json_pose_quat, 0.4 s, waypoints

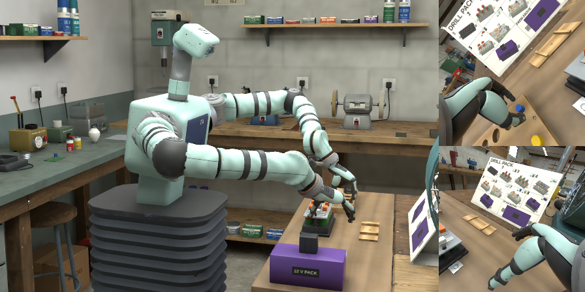R 559 -234 98, -9 50 -86, 99 17 0, 81, tips 13 -10 103, 18 89 104, 3 90 105. L 558 132 43, 0 0 -100, -100 -1 0, 18, tips 13 -18 104, 13 -61 105, 5 -36 62. Base. Camera 727 -1658 542, -31 93 -18, 95 31 0
{"right": {"position": [0.559, -0.234, 0.098], "rotation": [0.200, -0.621, -0.739, -0.168], "gripper": 0.081, "thumb": [0.013, -0.010, 0.103], "index": [0.018, 0.089, 0.104], "middle": [0.003, 0.090, 0.105]}, "left": {"position": [0.558, 0.132, 0.043], "rotation": [0.000, 0.711, -0.704, 0.002], "gripper": 0.018, "thumb": [0.013, -0.018, 0.104], "index": [0.013, -0.061, 0.105], "middle": [0.005, -0.036, 0.062]}, "base": [0.000, 0.000, 0.000]}

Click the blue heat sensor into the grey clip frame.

{"left": {"position": [0.558, 0.132, 0.035], "rotation": [0.000, 0.711, -0.703, 0.002]}}
